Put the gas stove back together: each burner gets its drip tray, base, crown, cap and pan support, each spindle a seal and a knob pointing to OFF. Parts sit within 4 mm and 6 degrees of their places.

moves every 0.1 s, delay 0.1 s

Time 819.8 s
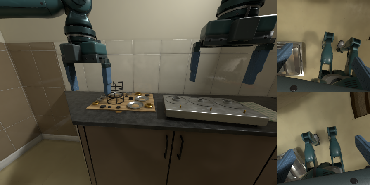C518 R554517311500600500596500473110e591497257 L463527319501600500596499471110e407493274 E516518

hold
E499509
E497533
E494566
E491599
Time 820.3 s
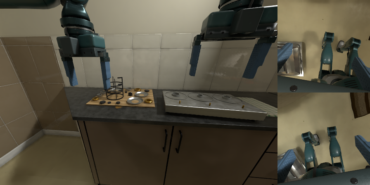C522 R553516311500600500596500474110e591496257 L462525318501600500596499471110e406491273 E516522

E490622
E489631
E489623
E491601
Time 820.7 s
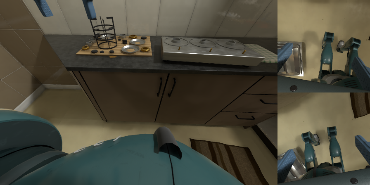C552 R549505315500600500598500478110e590485263 L458514318501600500597499476110e405480271 E513552

E494566
hold
hold
hold
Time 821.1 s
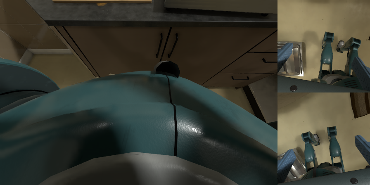C568 R547499319500600500598500481110e589479269 L456508320501600500598499478110e403474272 E512568

hold
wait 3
E500488
E500462
E500429
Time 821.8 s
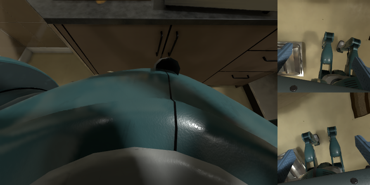C569 R547499320500600500598500481110e589479269 L456508320501600500598499478110e403474272 E511569

E500402
E500392
E500404
E500433
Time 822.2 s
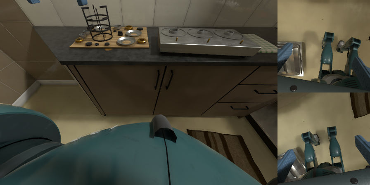C548 R547506316500600500598500481110e589486265 L456515316501600500598499478110e403481268 E511548

hold
hold
hold
hold
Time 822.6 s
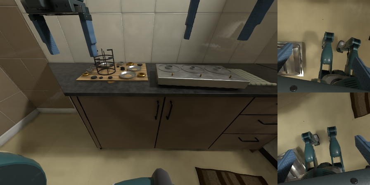C535 R547511314500600500598500481110e589491264 L456520315501600500598499478110e403486267 E511535

hold
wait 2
R500498500 L500498500
R500493500e500493500 L500493500e500493500
R500486500e501485500 L500486500e500485500
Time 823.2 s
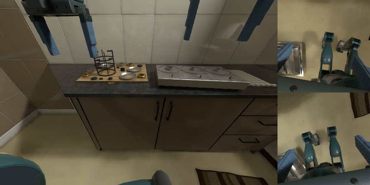C534 R547511314500600500598500480110e589491264 L456520315501600500598499478110e404486266 E511534

R500480500e500480500 L500480500e500480500
R500476500e498479500 L500476500e501479500
R500476500e498479500 L500476500e501479500
R500477500e498479500 L500477500e501479500
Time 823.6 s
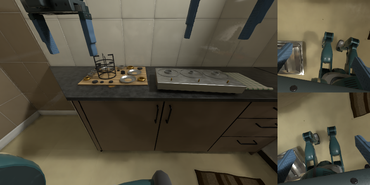C534 R547510314500600500598500480110e588492264 L456519315501600500598499478110e404487266 E511534

R500479500e499479500 L500479500e501479500
R500480500e500479500 L500479500e500479500
R500480500e500479500 L500480500e500479500
R500479500e500480500 L500480500e500480500
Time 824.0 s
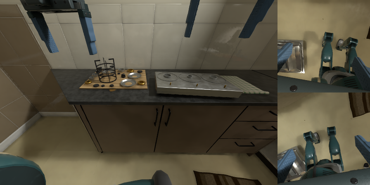C534 R547509314500600500598500481110e588492264 L456518315501600500598499478110e404487266 E511534

R500480500e500481501 L500481500e500480500
R500481500e501480501 L500481500e499480500
R500480500e500479500 L500479500e500479500
R500480500e500480500 L500480500e500480500
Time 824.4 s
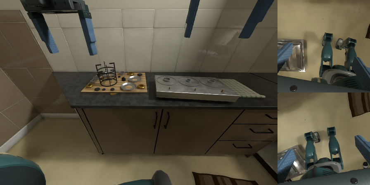C534 R547509314500600500598500481110e588492264 L456519315501600500598499478110e404487266 E511534

R500481500e500480500 L500481500e500480500
R500483500e502481500 L500483500e499481500
R500486500e504482500 L500487500e497482500
R500493500e503489500 L500493500e498489500
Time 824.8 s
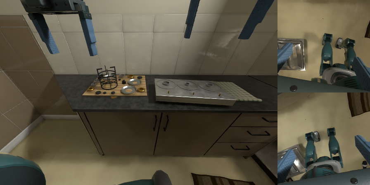C534 R547510314500600500598500480110e588492264 L456519315501600500598499478110e404487266 E511534

hold
hold
L500499500
hold
hold
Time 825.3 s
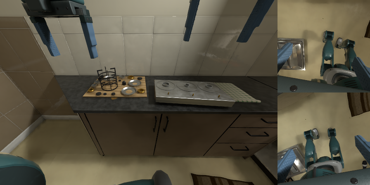C534 R547511314500600500598500480110e589491264 L456520315501600500598499478110e403486266 E511534

B503500500
B513501500
B525503500
B537505500
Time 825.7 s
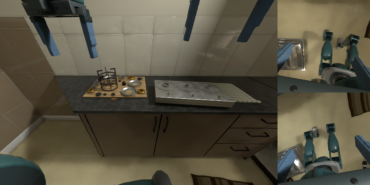C534 R547511314500600500598500481110e589491265 L456520315501600500598499478110e404486267 E511534

B547506500
B555506500
B561506500
B563507500
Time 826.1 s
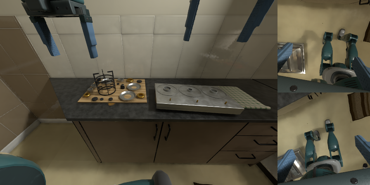C534 R547511314500600500598500481110e589491264 L456520315501600500598499478110e404486267 E511534

B563507500
B560507500
B556506500
B549506500
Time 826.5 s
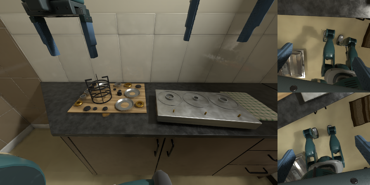C534 R547511314500600500598500481110e589491263 L456520315501600500598499478110e404486266 E511534

B539505500
B527503500
B516501500
hold
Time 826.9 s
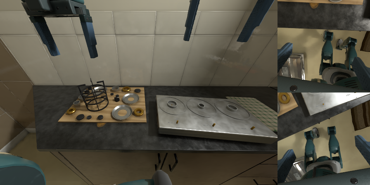C534 R547511314500600499598500480110e589491263 L456520315501600499598499478110e404486266 E511534

hold
hold
hold
hold
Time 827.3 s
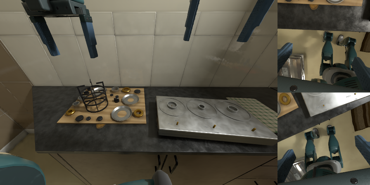C534 R547511314500600500598500481110e589491264 L456520315501600500598499478110e404486267 E511534

hold
hold
hold
B500500496
B499501489
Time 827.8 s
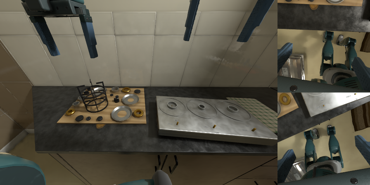C534 R547511314500600500598500481110e589491264 L456520315501600500598499478110e404486266 E511534

B499503479
B498504469
B498505459
B498506452
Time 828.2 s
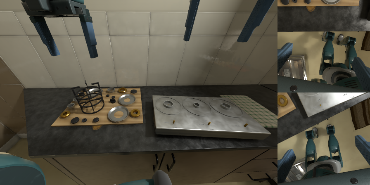C534 R547511314500600500598500480110e589491264 L456520315501600500598499478110e404486266 E511534

B498507444
B497507438
B497508432
B497508428
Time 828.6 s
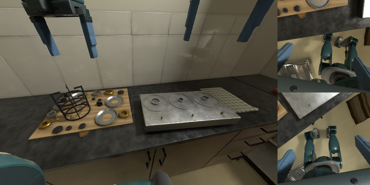C534 R547511314500600500598500480110e590491261 L456520315501600500598499478110e404486269 E511534

B497509424
B497509421
B497510420
B497510420
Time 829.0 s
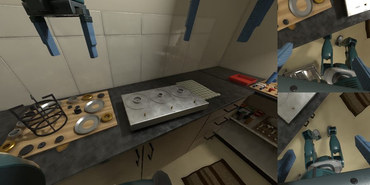C534 R547511314500600500598500480110e589491264 L456520315501600500598499478110e404486266 E511534

B497509421
B497509423
B497509427
B497508431
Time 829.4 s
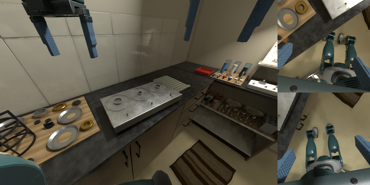C534 R547511314500600500598500481110e589491264 L456520315501600500598499478110e404486266 E511534

B497507437
B497506444
B498506451
B498505459
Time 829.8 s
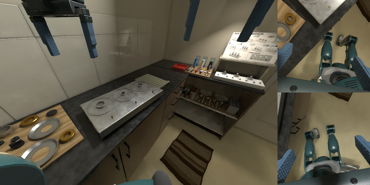C534 R547511314500600500598500481110e589491264 L456520315501600500598499478110e404486266 E511534

B499504468
B499502478
B499501488
hold
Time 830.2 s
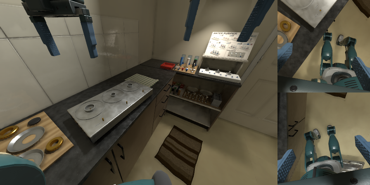C534 R547511314500600500598500481110e589491264 L456520315501600500598499478110e404486266 E511534

hold
hold
hold
hold
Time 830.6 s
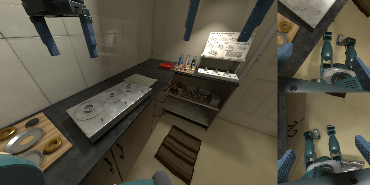C534 R547511314500600500598500481110e589491264 L456520315501600500598499478110e404486266 E511534

hold
E501500
E513500
E540500
E573500
E604500
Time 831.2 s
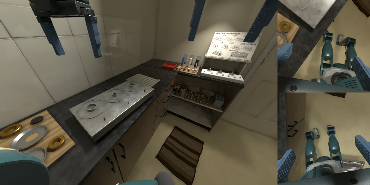C534 R552511312500600500597500475110e591491259 L460520318501600500596499473110e406486272 E515534

E623500
E628500
E615500
E588500
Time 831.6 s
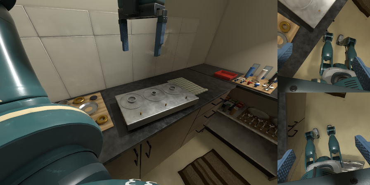C534 R585511278500600500574500433110e595491213 L507520326501600499572499431110e437486311 E542534

E552500
hold
hold
hold
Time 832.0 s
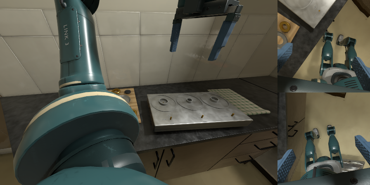C534 R596511250500600500551500414110e586491185 L536520319501600499549499413110e465486325 E560534

hold
hold
hold
L496506501501499501460e499505506
L492513503502498502460e497510512
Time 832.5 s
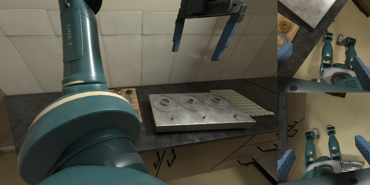C534 R596511249500600500550500413110e586491185 L536520319501600499548499412110e466486326 E560534

L486522506504496504460e493510511
L481529509506495506500
L476535511507494507500
L473538513507493507460
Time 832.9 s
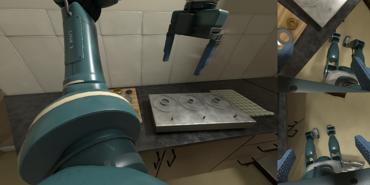C534 R596511249500600500550500413110e586491185 L530531322493600506553509416102e462490330 E560534

L472540514507493507460
L472542513507493507460e485510505
L471541512507493508460
L470539512507493508460
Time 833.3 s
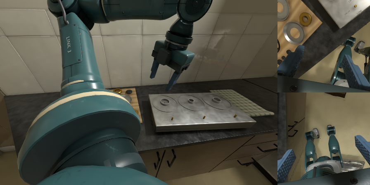C534 R596511249500600500550500413110e586491184 L517549327482597515560523424066e456495333 E560534

L471540514508493507460
L473540515508493507460
L474539514507493508500
L475539512507493508500
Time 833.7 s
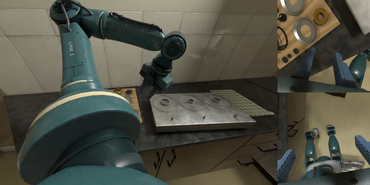C534 R596511249500600500550500413110e586491185 L505567333469592524564539434030e452501336 E560534

L474539512508493507500
L473537513508493507500e504512510
L473537512507494507500e507513511
L474537511507494507500e511511511
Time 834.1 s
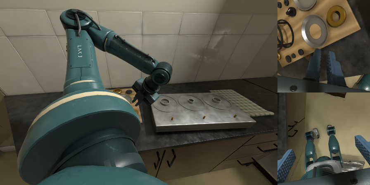C534 R596511249500600500550500413110e586491185 L495582338457586529566551445012e453505341 E560534

L475535510507494507500e513511511
L476532508506494506500
L483524506505495504500
L490515504503497503500
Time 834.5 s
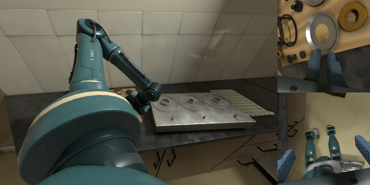C534 R596511249500600500550500413110e586491185 L483599343445577533564564458012e458511345 E560534

L496507502
hold
hold
hold
L500504501
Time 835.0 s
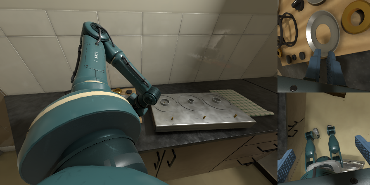C534 R596511249500600500550500413110e586491185 L481601344443575533564566460012e460513347 E560534

L500509502
L499517502501500500500
L498524503
L498528504
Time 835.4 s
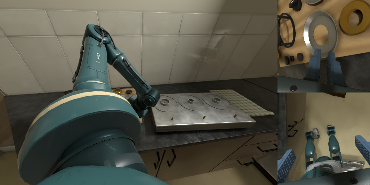C534 R596511249500600500550500413110e586491185 L481604344443575533564566460012e462515349 E560534

L498527504
L498520503
L499512501
L500505500
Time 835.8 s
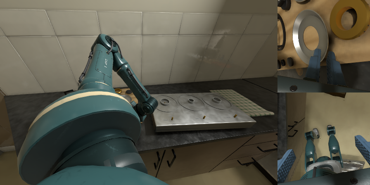C534 R596511249500600500550500413110e586491185 L480616346443575534564566461012e466522352 E560534

hold
hold
L500500500500500499496
L498501500
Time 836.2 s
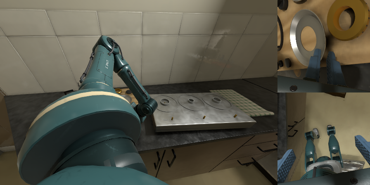C534 R596511249500600500550500413110e586491185 L480618346443575534564566461012e467523353 E560534

L497503500
L497504500499501499500
L496504501
L496504501
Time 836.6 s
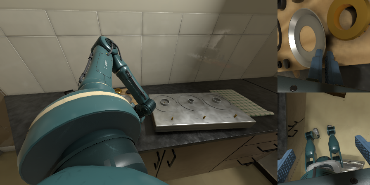C534 R596511249500600500550500413110e586491185 L479619346444576534565565460007e465524353 E560534

L496505501
L497505502
L497505502
L497504502
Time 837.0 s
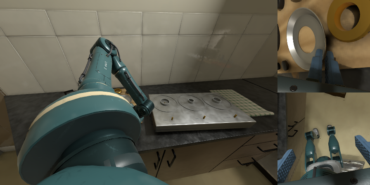C534 R596511249500600500550500413110e586491185 L477621347444576534564565460007e464525353 E560534

L498503502
hold
hold
L499500500500500499493
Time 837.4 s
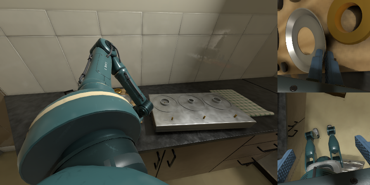C534 R596511249500600500550500413110e586491185 L476622347444576534564565460007e464525353 E560534

L498500500
hold
hold
hold
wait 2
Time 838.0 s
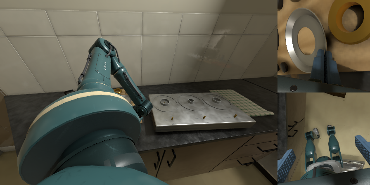C534 R596511249500600500550500413110e586491185 L476622347445576534565564460002e463525353 E560534

L500498500
L500496500
L501492500
L501489500
L500486500
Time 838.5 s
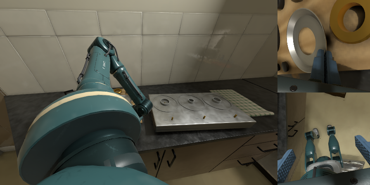C534 R596511249500600500550500413110e586491185 L476620347445577533565564459002e462524352 E560534

L499485500500500501500
L499486500
L500488500
L500492500
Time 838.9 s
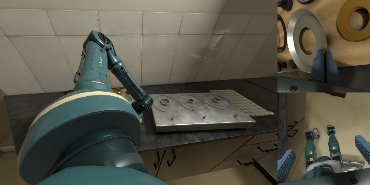C534 R596511249500600500550500413110e586491185 L476614347445577533565564459002e460519350 E560534

L500495500
hold
hold
hold
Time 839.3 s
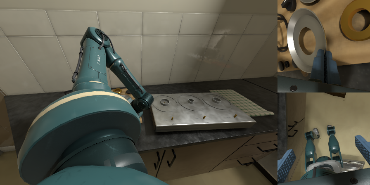C534 R596511249500600500550500413110e586491185 L476612347445576533565564459002e459516349 E560534

L501495502
L502489505
L503481510
L504474514
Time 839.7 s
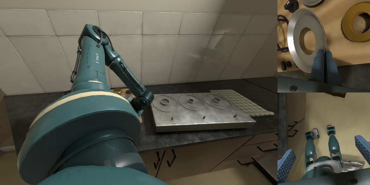C534 R596511249500600500550500413110e586491185 L477609349445577533565564459002e459515348 E560534

L507471515
L511472515
L518478513500502501500e506488494
L526486512500504500500e515495501
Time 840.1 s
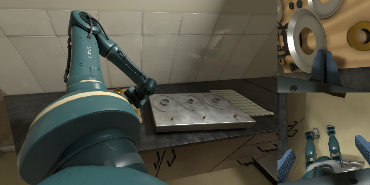C534 R596511249500600500550500413110e586491185 L480598354445577533565564459002e456506342 E560534

L535493511501506500500e525500507
L541497511501507500500e533501508
L543499510500507500500
L544500509500507500500
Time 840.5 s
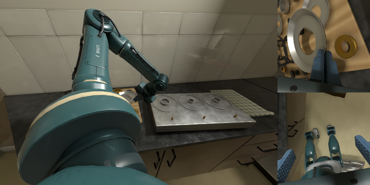C534 R596511249500600500550500413110e586491185 L494594359447576538561565455002e466505344 E560534

L542501507500507500500
L541502506500508500500e527510506
L536501504500510499500e517515508
L530501502500511500500e513512506
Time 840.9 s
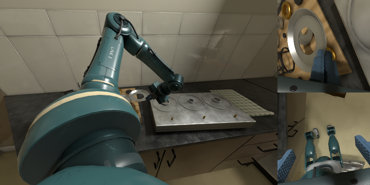C534 R596511249500600500550500413110e586491185 L514594363452576544555565447002e481507346 E560534

L526501498501513500500e514506502
L524502494501514500500e512505501
L522502493501515500500e509507502
L520501494501514500500e508504501
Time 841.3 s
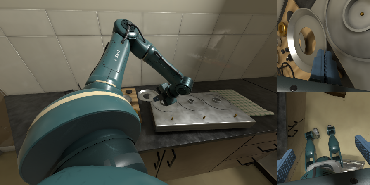C534 R596511249500600500550500413110e586491185 L526595362462576553543565438002e487511347 E560534

L521501494501514500500
L521501493501515500500
L521501492500515500500e507503500
L520501493500515500500e505508503
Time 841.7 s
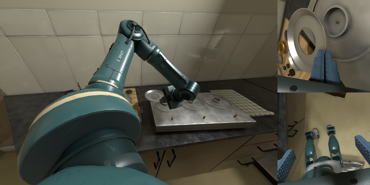C534 R596511250500600500550500413110e586491185 L535595359475575561528566430002e492511347 E560534

L519501493501514501500e507506502
L519502493501513500500
L517505494501511500500
L512508496500509500500
